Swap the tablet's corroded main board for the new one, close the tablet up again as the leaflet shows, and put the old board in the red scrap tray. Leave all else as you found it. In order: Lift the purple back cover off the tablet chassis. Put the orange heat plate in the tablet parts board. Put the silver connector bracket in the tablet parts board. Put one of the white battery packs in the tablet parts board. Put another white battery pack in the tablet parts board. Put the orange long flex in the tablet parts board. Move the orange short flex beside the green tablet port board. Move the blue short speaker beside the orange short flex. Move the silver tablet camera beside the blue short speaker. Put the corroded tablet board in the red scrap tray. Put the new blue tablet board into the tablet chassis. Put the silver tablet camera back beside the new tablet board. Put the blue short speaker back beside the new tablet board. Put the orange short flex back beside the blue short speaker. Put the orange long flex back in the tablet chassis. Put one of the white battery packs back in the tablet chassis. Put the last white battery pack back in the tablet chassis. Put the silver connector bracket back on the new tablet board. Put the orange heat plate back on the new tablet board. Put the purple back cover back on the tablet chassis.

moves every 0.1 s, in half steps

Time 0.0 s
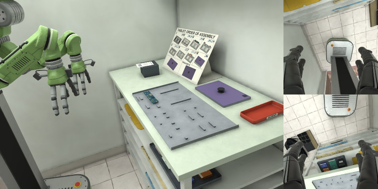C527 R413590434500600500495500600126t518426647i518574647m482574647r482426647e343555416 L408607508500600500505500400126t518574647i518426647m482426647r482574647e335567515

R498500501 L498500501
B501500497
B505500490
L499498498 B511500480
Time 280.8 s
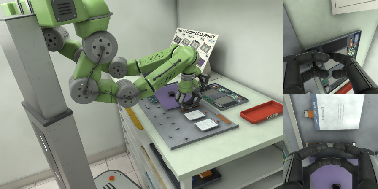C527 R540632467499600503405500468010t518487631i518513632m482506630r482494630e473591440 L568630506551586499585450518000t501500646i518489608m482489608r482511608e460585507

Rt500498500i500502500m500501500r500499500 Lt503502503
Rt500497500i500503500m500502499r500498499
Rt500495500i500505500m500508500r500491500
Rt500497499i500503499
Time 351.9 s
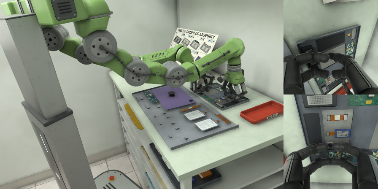C527 R599632478506600500465502594007t519488631i518511632m482506629r482494629e523583455 L573630503551586499585450518000t500500647i518489608m482489608r482511609e465578506

R501506502
hold
R502506499
Lt503502502
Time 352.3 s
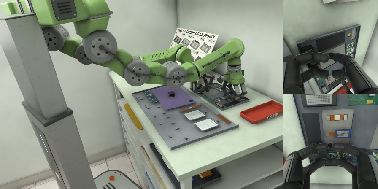C527 R599633478506600500465502594007t519488631i518511632m482506629r482494629e523583455 L573630503551586499585450518000t500500647i518489608m482489608r482511609e465578506

R503506501
R501502502
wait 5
Rt500507496i500488493m500491495r500509495
Rt500502499i500497499m500498499r500502499 Lt503501503
Rt500499500i500501500m500501500r500499500
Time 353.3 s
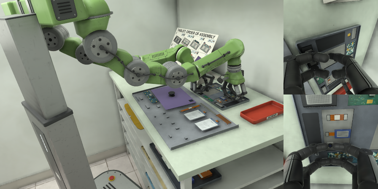C527 R599633478506600500465502594008t519487631i518511632m482506630r482494630e523583455 L573630503551586499585450518000t500500646i518489608m482489608r482511609e465578505

Rt500498500i500502500r500498500
Rt500497500i500503500m500502500r500498500
Rt500495500i500505500m500507500r500493500
Rt500494499i500507499m500511500r500490500
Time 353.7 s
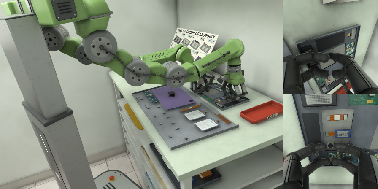C527 R599633478506600500465502594015t519483631i518515632m482510630r482489630e523583455 L573630503551586499585450518000t500499647i518489608m482489608r482511609e465578506

Rt500497499i500505499m500509501r500491501
Rm500506501r500494501
hold
Lt503502502
hold
R502500499
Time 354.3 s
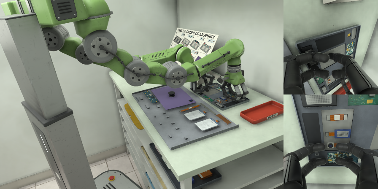C527 R599633478506600500465502594021t519481630i518519631m482518630r482482630e523583455 L573630503551586499585450518000t500500647i518489608m482489608r482511609e465578506

R500496500
R500492500
R501484502
R503478508
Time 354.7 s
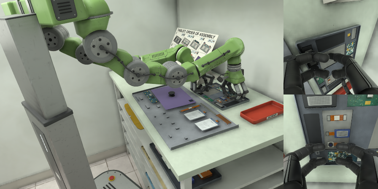C527 R599631478506600500465502594021t519481630i518519631m482518630r482482631e523583455 L573630503551586499585450518000t500500646i518489608m482489608r482511609e465578506

R505482519501500502500
R506492530
R511498536
R511500536
